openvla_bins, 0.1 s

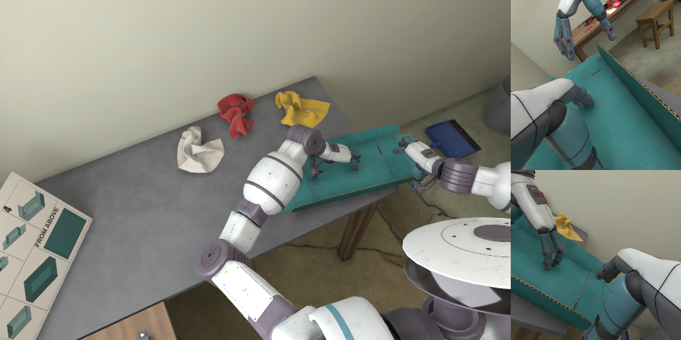R 497 -8 1367, -2 34 94, -27 -91 32, 119, tips 22 -14 152, 30 125 155, 6 130 154. L 274 7 1448, 4 51 86, -96 25 -10, 119, tips 21 20 148, 30 -135 150, 6 -139 149. Base. Camera 2007, -4 -52 -85

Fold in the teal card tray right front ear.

136 124 128 138 126 129 255 128 128 128 128 128 128 128 128 128 128 128 128 128 128 128 255 128 128 128 128 128 128 128 128 128 128 128 128
